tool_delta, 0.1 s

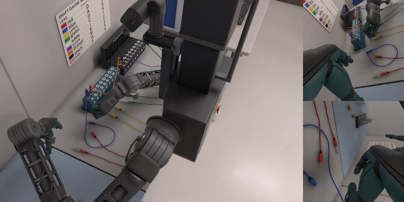R -230 1015 811, -75 62 24, -30 0 -95, 12, tips 17 28 107, 18 66 108, 6 43 74, -10 40 66. L -350 922 589, 0 100 0, -10 0 -100, 96, tips 15 12 123, 21 -106 124, 4 -106 125, -13 -107 122. Base. Camera 1148, 3 76 65, 100 -3 0

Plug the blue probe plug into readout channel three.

R503500533500500500499t500500500m500500501r500500500 L500500500
